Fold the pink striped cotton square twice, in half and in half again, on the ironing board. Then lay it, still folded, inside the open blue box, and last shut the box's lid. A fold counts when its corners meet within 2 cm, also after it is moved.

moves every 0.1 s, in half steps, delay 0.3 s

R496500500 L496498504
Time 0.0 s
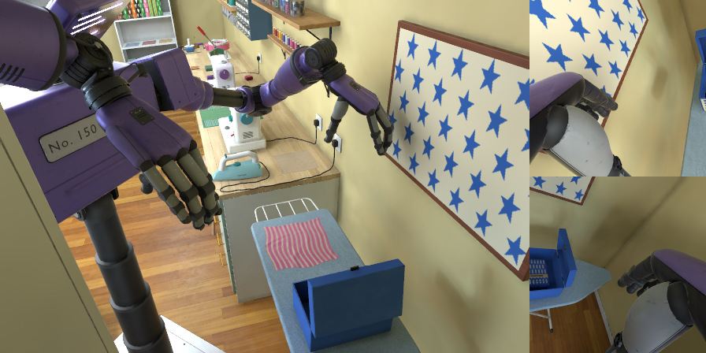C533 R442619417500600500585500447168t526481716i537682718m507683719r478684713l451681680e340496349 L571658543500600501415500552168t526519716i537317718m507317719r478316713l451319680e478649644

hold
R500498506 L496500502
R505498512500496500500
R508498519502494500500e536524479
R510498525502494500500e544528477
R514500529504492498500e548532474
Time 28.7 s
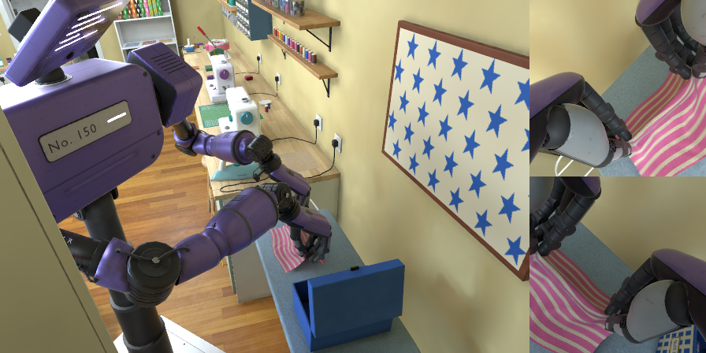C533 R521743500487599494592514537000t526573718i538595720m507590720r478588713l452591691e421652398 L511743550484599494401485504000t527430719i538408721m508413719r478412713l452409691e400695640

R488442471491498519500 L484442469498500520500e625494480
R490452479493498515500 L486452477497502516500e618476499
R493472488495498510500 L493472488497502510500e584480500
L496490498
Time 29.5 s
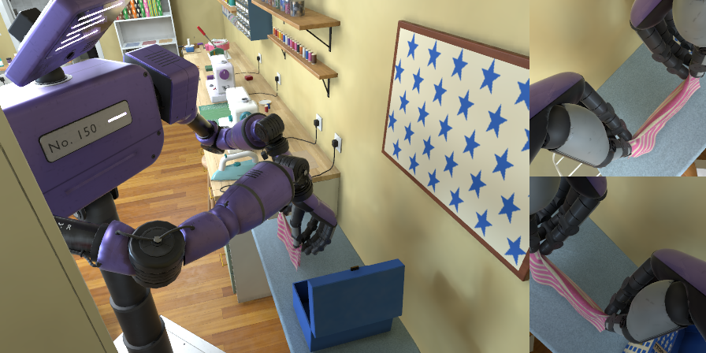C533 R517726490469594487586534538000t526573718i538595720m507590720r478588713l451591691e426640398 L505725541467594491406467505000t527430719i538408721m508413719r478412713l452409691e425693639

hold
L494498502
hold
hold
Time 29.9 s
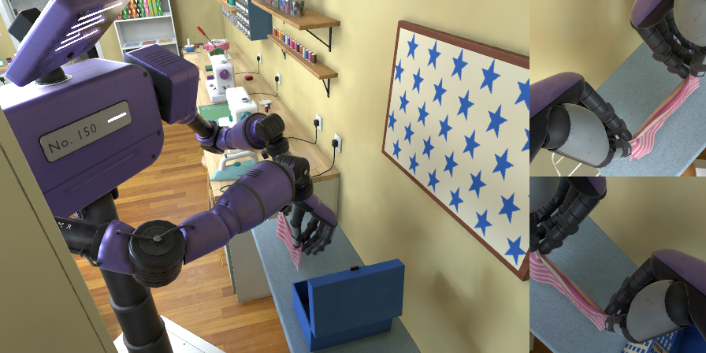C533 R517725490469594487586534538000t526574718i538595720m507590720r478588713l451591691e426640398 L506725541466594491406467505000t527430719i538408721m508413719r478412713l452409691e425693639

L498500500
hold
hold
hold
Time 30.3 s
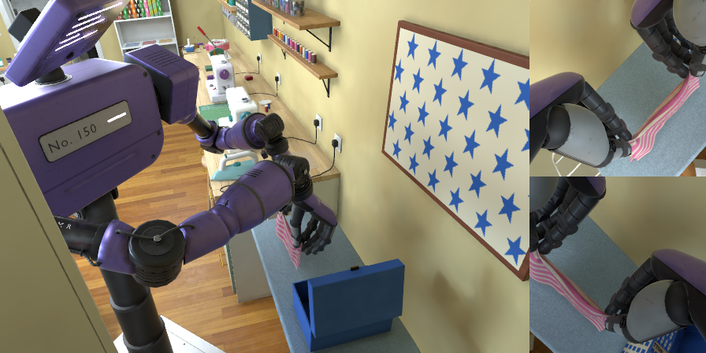C533 R517725490469594487586534538000t526574718i538595720m507590720r478588713l451591691e426640398 L505725541466594491406467505000t527430719i538408721m508413719r478412713l452409691e425693639

hold
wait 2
R510518499502500496500 L508520501502498496500
R522540498503500492500 L520540500503498492500
R536552499505500486500 L536550501503498488500
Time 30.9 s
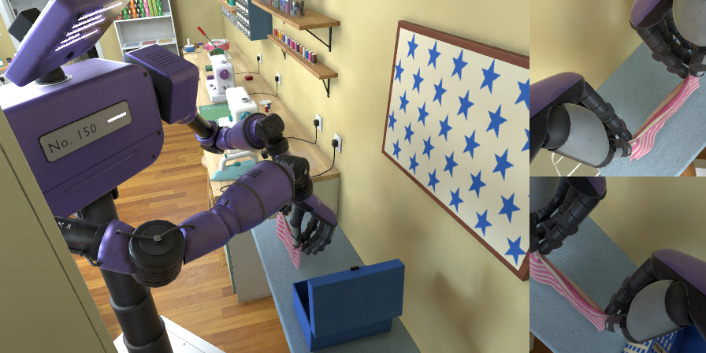C533 R517725490469594487586534538000t526574718i538595720m507590720r478588713l451591691e426640398 L505725541466594491406467505000t527430719i538408721m508413719r478412713l452409691e425693639

R551550506508500479500 L553550506503498484500
R557544510510500475500 L559546514503498482500
R557544512512500471500e486534503 L562542517503498482500
R555546512514502469500 L559546515503498482500
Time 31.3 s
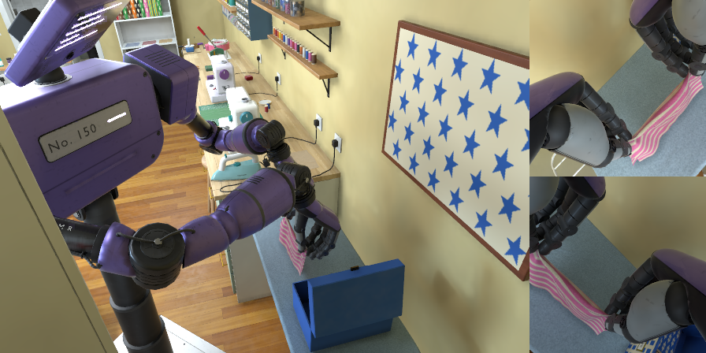C533 R524734491476596489588526539000t526573718i538595720m507590720r478588713l452591691e424645400 L512734541472596493404472503000t527430719i538408721m508413719r478412713l452409691e424694639

R551550510514502469500 L557550514502498480500
R543550507514502469500 L549548512501498482500
R535544507512500471500 L541540513501498484500
R529538506510500473500 L533534511501498484500
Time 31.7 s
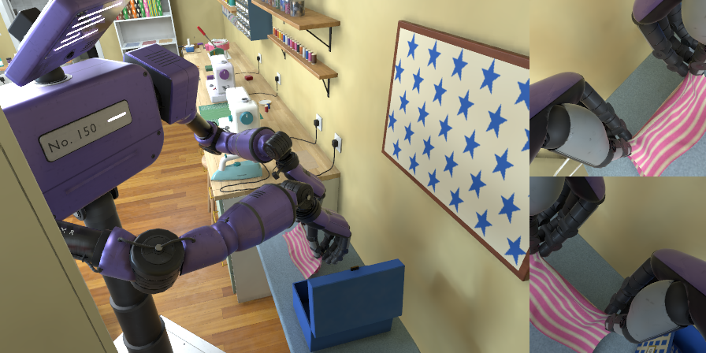C533 R540746494495600498591505540000t526573718i538595720m507590720r478588713l452591691e421652402 L528747544483599497401483502000t527430719i538408721m508413719r478412713l452409691e423694638

R522532504510502477500 L525528508501498486500
R514526503508502479500 L519522507501498490500
R508518501507502483500 L514516505501498492500
R500510502505500490500 L506508504
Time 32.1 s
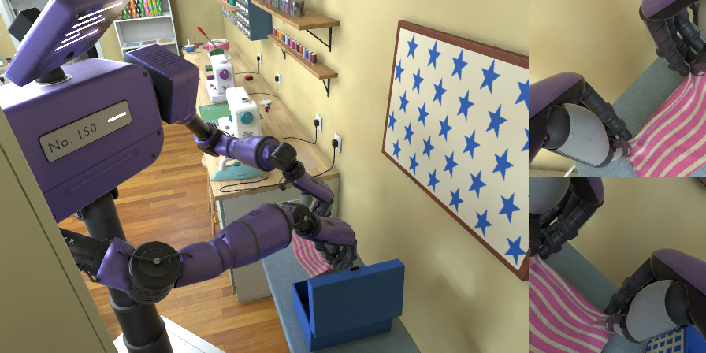C533 R548754496510599505591488541000t526573718i538594720m507590720r478588713l452591691e417661401 L536754546491600498400491501000t527430719i538408721m508413719r478412713l452409691e421696637

hold
hold
hold
R496500500
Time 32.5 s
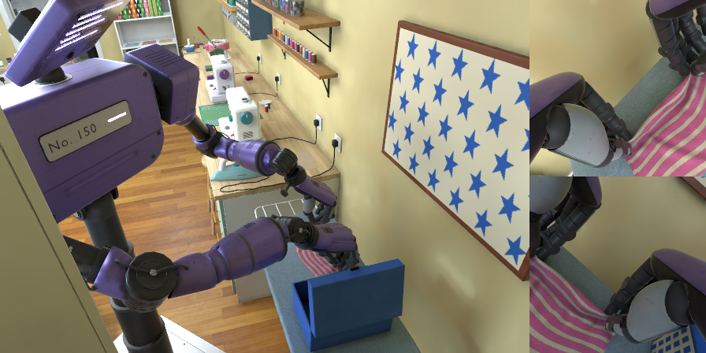C533 R551757496520598509589478540000t526573718i538594720m507590720r478588713l452591691e414666400 L540757547494600499400494501000t527430719i538408721m508413719r478412713l452409691e420697636

hold
Rt503530487i498484493m500492495r500502500l500502500 Lt503466487i497519493m500506497r500498500l500498500
Rt502511494i499496497m500504498r499511500l499509500 Lt501486493i498501498m500494499r499489500l499491500
Rt500489499i499512500m500515499r500511499l499515500 Lt500508498i498495497m500485500r499479501l497482501
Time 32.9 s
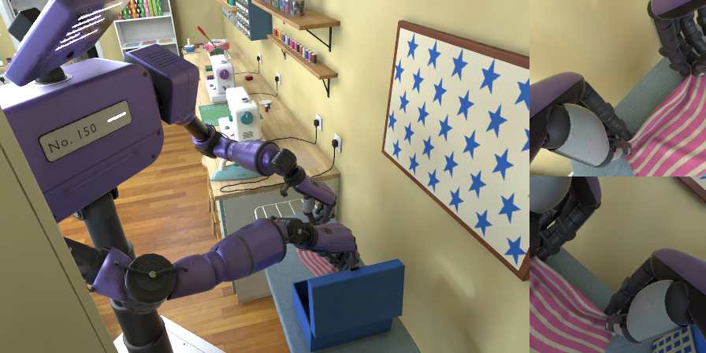C533 R551757496520598509589478539000t526573718i538594720m507590720r478588713l452591691e414666400 L540757547495600499400495500000t527430719i538408721m508413719r478412713l452409691e420697636

Rt500480501i499515500m500520501r500517500l500518500 Lt500517499i499483500m500485499r500485500l500486500
Rt500477502i499515500m500517501r500513500l501513500 Lt501521501i500479500m500481501r501488500l501490499
Rt500488501i500506500m500507501r500510501l501508500 Lt500512501i500487500m500489501l502493499
Rt500497500 Lt500503501i500498499r500496500
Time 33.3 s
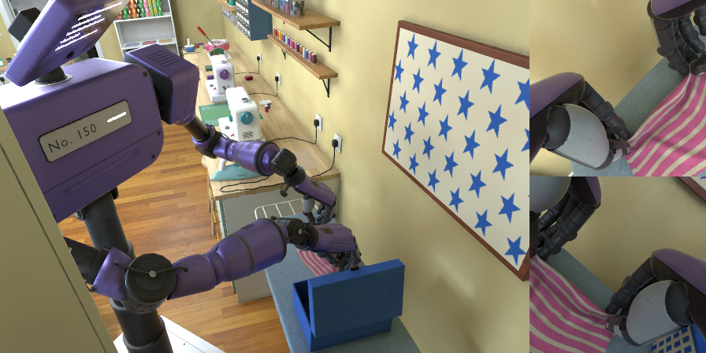C533 R551757496520598509589478539013t526565717i537604719m507603719r478601712l451607691e414666400 L540757547495600499400495500009t527436716i536401719m507400718r478394713l450393692e420697636

Rt500501500 Lm500500501
hold
Lt500499500
hold
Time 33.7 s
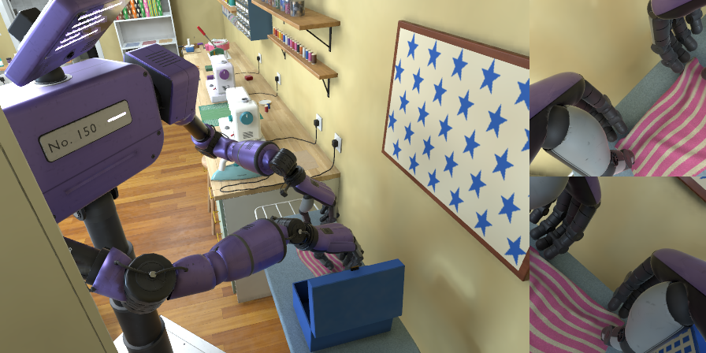C533 R551757496520598509589478539032t526553718i537611719m507611719r478611713l452614691e414666400 L540757547495600499400495500032t527447718i536389719m507389719r478389713l452386691e420697636

hold
R494494502 L498496500
R494488502498500502500 L498488500
R496474502496500506500e521466516 L498474502
R496458502497500508500e527456514 L498460502
R496440502495500508500e529450514 L498444502
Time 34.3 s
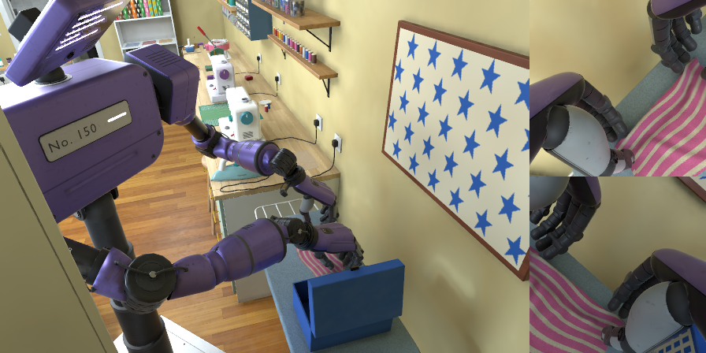C533 R551756496519598509590479539031t526553718i537610719m507611719r478611713l452614691e414665400 L540756547495600499400495500030t527446718i537390719m507390719r478389713l452386691e420697636

R496426502495500510500 L498430500
R498420504495500510500 L496424500e560490493
R498424504497498510500 L498426502e562490493
R496444504496498506500 L498446502e555494488
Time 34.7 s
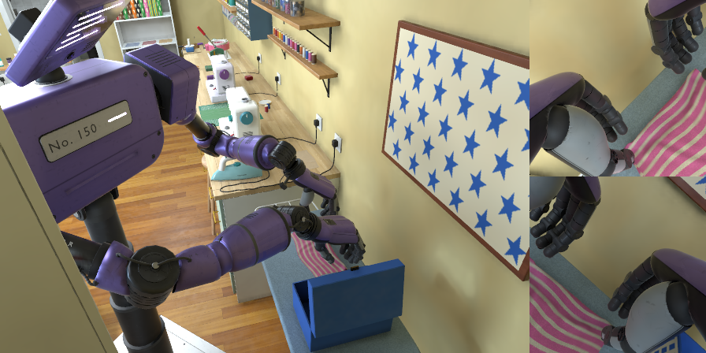C533 R552743496513599506591486539031t526553718i537610719m507610719r478611713l452614691e419656399 L540743547496600498400496500030t527446718i537390719m507390719r478389713l452386691e423695638

R496474500 L498476502e545500484
L498496500
hold
hold
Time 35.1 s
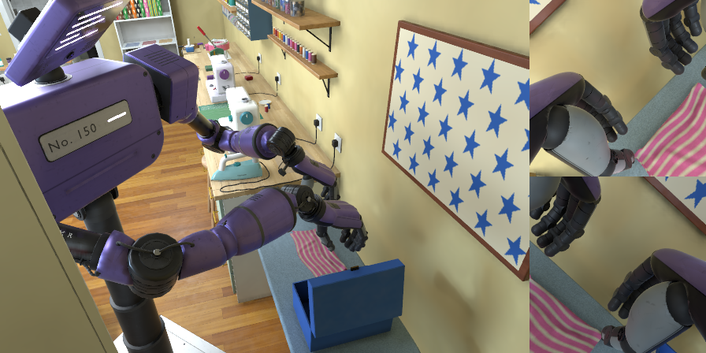C533 R551733496510599504591490540031t526554718i537610719m507610719r478611713l452614691e422649399 L539733547496600499400496500030t527446718i537390719m507390719r478389713l452386691e428692639

hold
hold
L498498502
R494498500 L498498502
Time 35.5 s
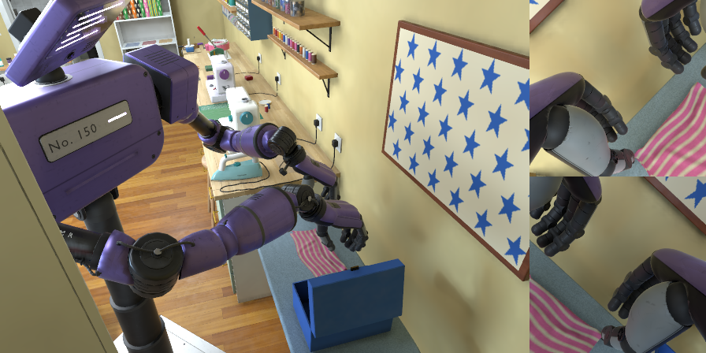C533 R551734496509599504591490540031t526553718i537610719m507610719r478611713l452614691e422649399 L540734547495600499400495500030t527446718i537390719m507390719r478389713l452386691e429692639

hold
hold
hold
R496496502 L498498502
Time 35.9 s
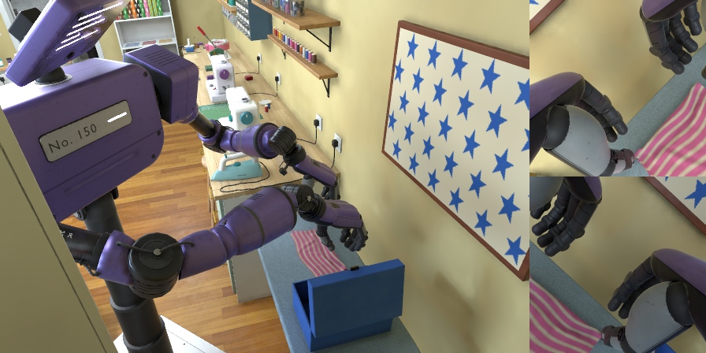C533 R551734496510599504591490540031t526553718i537610719m507610719r478611713l452614691e422649398 L540733547495600499400495500030t527446718i537390719m507390719r478389713l452386691e429692639

R496488502e503488518 L498490502e518508473
R496474500e503472518 L498474502e511506461
R496456500e503460518 L496458500e511496455
R494446500e503454516 L496448500e515490455
R494444500e503452516 L498446500e519486456
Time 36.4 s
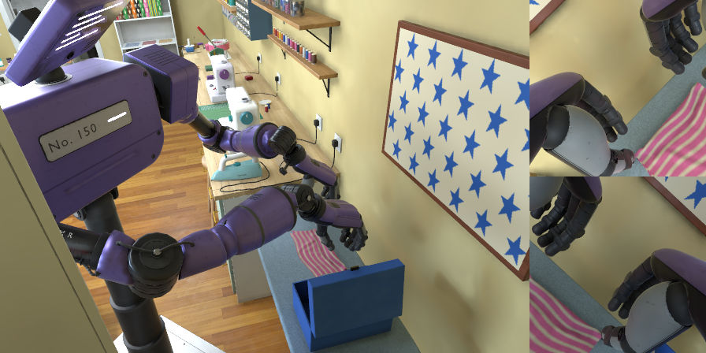C533 R551732496509599504591490540031t526554718i537610719m507610719r478611713l452614691e422647398 L540732547495600499400495500030t527446718i537390719m507390719r478389713l452386691e427692636

R496452500e503454518 L498454500500500500500e519482460
R496458502e502456520 L498458500e517480465
R494458502e502458520 L496458502e517482461
R494460502e502458520 L496462502e515482459
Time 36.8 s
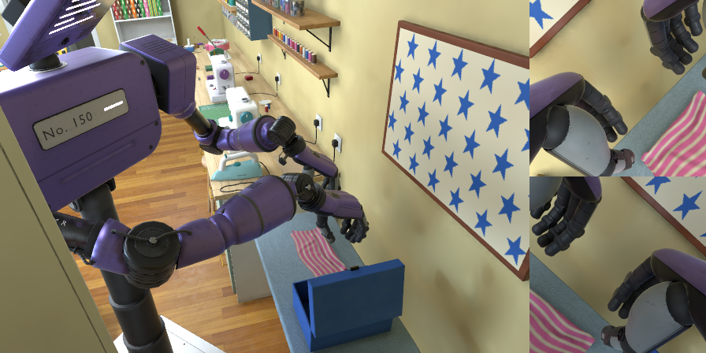C533 R551721496510599504591489540031t526554718i537610719m507610719r478611713l452614691e422636398 L540721547495600498400495500030t527446718i537390719m507390719r478389713l452386691e425688631

R494474500e500466522 L496476500e511488459
Le515502463
R496500500
hold
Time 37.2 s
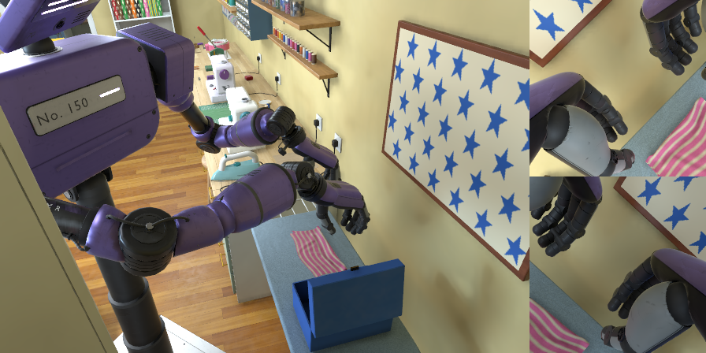C533 R551712496509599504591490540031t526554718i537610719m507610719r478611713l452614691e422628399 L540712547495600498400495501030t527446718i537390719m507390719r478389713l452386691e422683625

hold
L496496502
R500490500 L496498502500502500500
R510474499 L494504500500510498500
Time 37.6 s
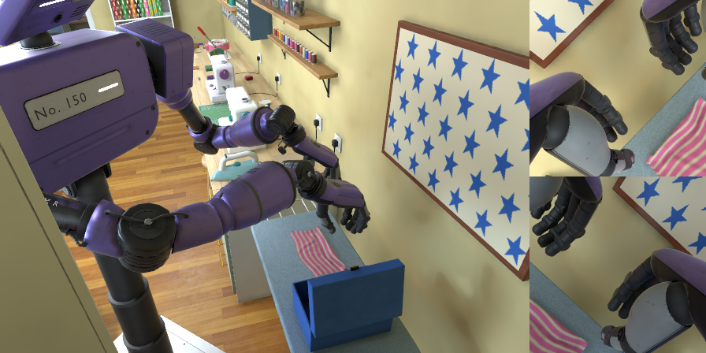C533 R551713496509599504591490540031t526554718i537610719m507610719r478611713l452614691e422628399 L540712547495600498400495501030t527446718i537390719m507390719r478389713l452386691e421684624

R522454496502502498500 L492508499500516498500
R530434494504502494500 L488508497498520500500
R533422491501502492500e519452511 L488506497498522498500
R539412491501504492500e525430512 L488510497498524498500
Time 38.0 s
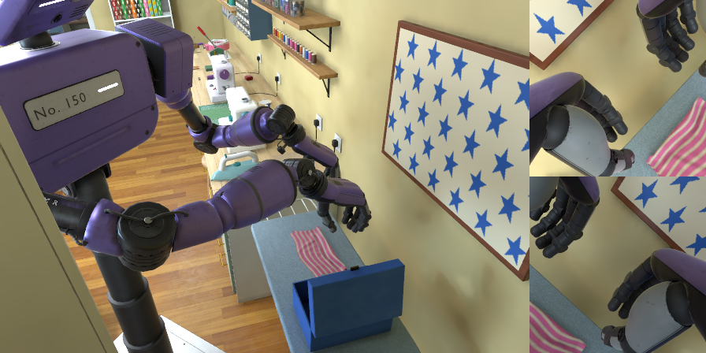C533 R554709496510599504591489540031t526553718i537610719m507610719r478611713l452614691e423625399 L539713547495600499400495506030t527446718i537390719m507390719r478389713l452386691e420683627

R542406493503504492500e523436516 L488512497498524498500
R538404495503504492500e515452517 L488512497498524498500
R534404493503504492500e511458517 L486510495498524498500
R529402492503502492500e513442511 L486508497498524498500
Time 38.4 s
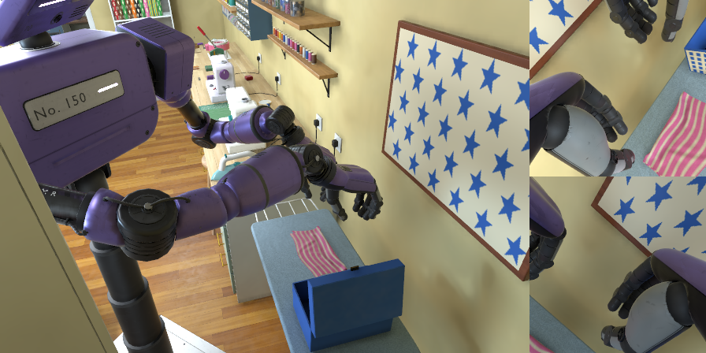C533 R564689494516599506591483537031t526553718i537610719m507610719r478611713l452614691e427613398 L537716545496600500404496526030t527446718i537390719m507390719r478389713l452386691e418678633

R529400490503502492500e513438511 L488508497498524498500
R527400492503504490500e511448511 L486512497498524498500
R524402494503504490500e509450513 L486514497498524498500
R522400494501504492500e506450520 L486514495498524500500
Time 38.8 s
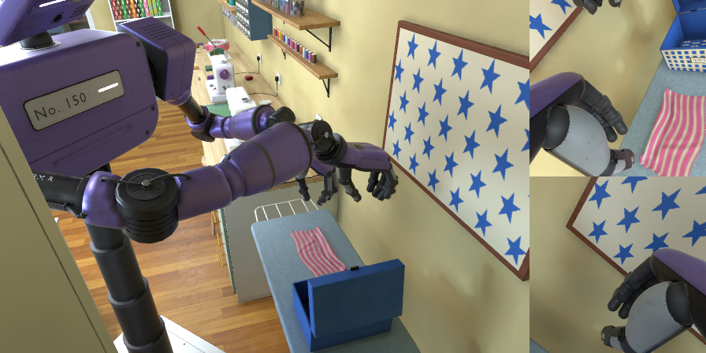C533 R573668492521597509591477534031t526554718i537610719m507610719r478611713l452614691e430600397 L535718544496600501411497545030t527446718i537390719m507390719r478389713l452386691e417673640

R520398494501504492500e506452522 L486514495498524498500
R516402497503502492500e503462516 L484518495496524498500
R514398497503502490500e505462516 L484518495496524498500
R510396497501504492500e501446518 L483518493498522500500e530498496
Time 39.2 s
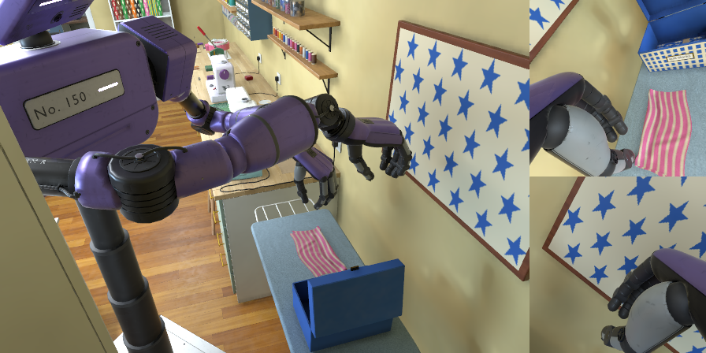C533 R579646491527596510591471531031t526554718i537610719m507610719r478611713l452614691e431586397 L532722542497600501421497562030t527446718i537390719m507390719r478389713l452386691e418668645

R508398499501504492500e502442520 L481522493498522500500e536492499
R508398499503504490500e500456520 L479524494498524498500e538486503
R504398500501504492500e498468520 L479526494498524498500
R500398500501502492500e497470518 L479528492498524500500
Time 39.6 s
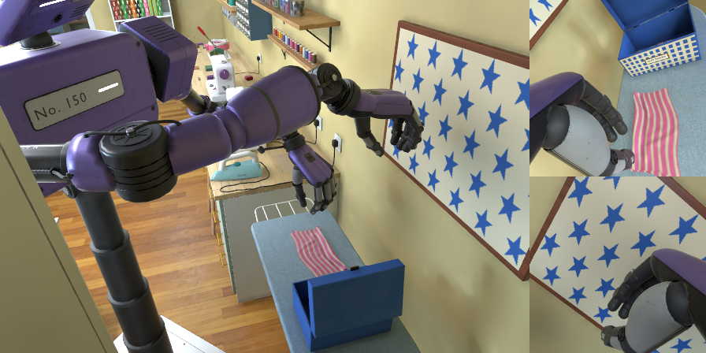C533 R583627490533594511589466529031t526554718i537610719m507610719r478611713l452614691e431572396 L529726541498600501433498574030t527446718i537390719m507390719r478389713l452386691e419664649

R498398500501502492500e496452520 L479528492498524500500
R498396500501504492500e492448521 L481526493498522498500
R494396502503504492500e493464519 L479526494498520498500
R490398505503502492500e495470518 L482524495498518500500
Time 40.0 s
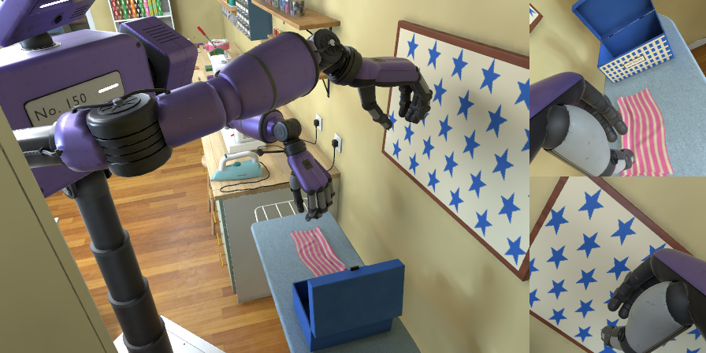C533 R586604490539591512588459526031t526554718i537610719m507610719r478611713l452614691e430560396 L526732539498600501449498586030t527446718i537390719m507390719r478389713l452386691e422660652

R488402503501502492500 L481520493498518500500
R488404503501502492500e494468521 L486518495498516498500
R486412505501502492500e490458521 L488516497498514498500
R485420507501502492500e491468519 L486514497498512500500
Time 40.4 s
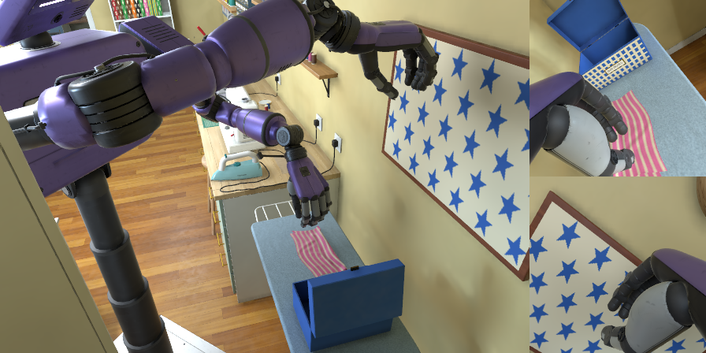C533 R586581490545588513586453523031t526554718i537610719m507610719r478611713l452614691e427547397 L522738537499600501464498593030t527446718i537390719m507390719r478389713l452386691e425657653

R485432507502502494500 L488512497498510500500
R486450503500502496500 L490510497498508500500
R490470501500502498500 L494508498500506500500
R494486502
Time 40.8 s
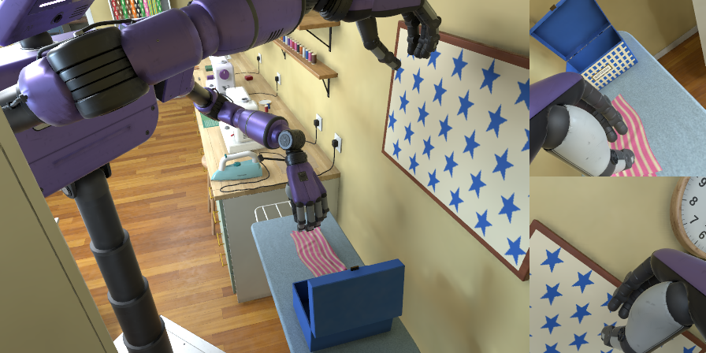C533 R584561491550585513583448520031t526554718i537610719m507610719r478611713l452614691e424536398 L519742535500600501475499597030t527446718i537390719m507390719r478389713l452386691e428657653

hold
hold
hold
hold
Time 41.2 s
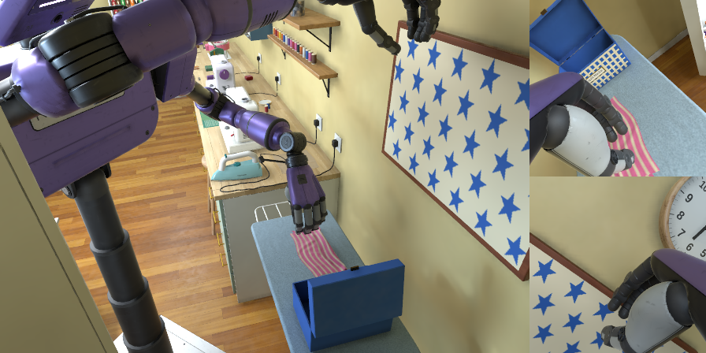C533 R584557491551585512583448520031t526554718i537610719m507610719r478611713l452614691e423534399 L519743535500600501478499598030t527446718i537390719m507390719r478389713l452386691e429657653

L500518502
L506538504
L508548505
L510542503
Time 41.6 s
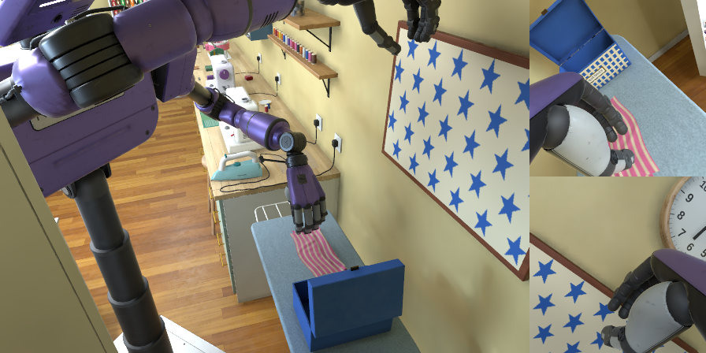C533 R584557491551585512583447520031t526554718i537610719m507610719r478611713l452614691e423534398 L519744535500600501478499598030t527446718i537390719m507390719r478389713l452386691e428657652

L502538504
L500532502
L498524502
L498518502
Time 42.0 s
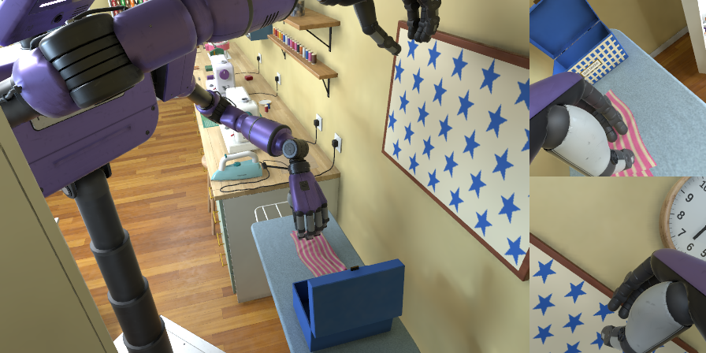C533 R584557491551585512583447520031t526554718i537610719m507610719r478611713l452614691e423534398 L521755535499600501478499598030t527446718i537390719m507390719r478389713l452386691e429660649

hold
L498502504
L499500510500502500500
L503500514500504500500
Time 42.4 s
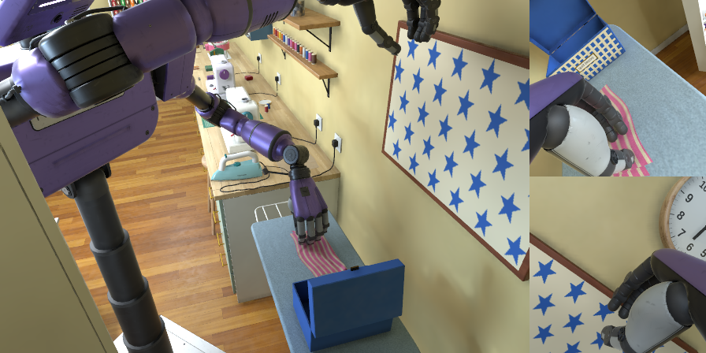C533 R584557491551585512583447520031t526554718i537610719m507610719r478611713l452614691e423534398 L522759535500600501478499598030t527446718i537390719m507390719r478389713l452386691e429662648

L505500516500504500500
L505500516500506500500i500501500
L505500516
L505500514500504500500
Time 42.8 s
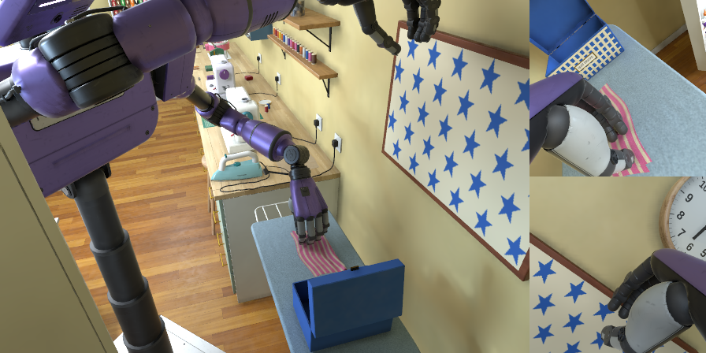C533 R584557491551585512583447520031t526554718i537610719m507610719r478611713l452614691e423534398 L522759537500600500480500598030t527446718i537390719m507390719r478389713l452386691e430661649

L501500510
Lt499501500
hold
hold
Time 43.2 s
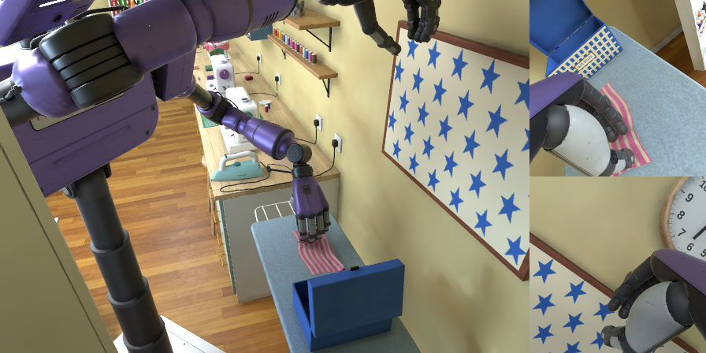C533 R584557491551585512583447520031t526554718i537610719m507610719r478611713l452614691e423534398 L524759540500600500484500599029t527446718i537390719m507390719r478389713l452386691e431660649

L498484500
L498466500t499502500
L500450494t500501500e525502488
L499444486500498500500
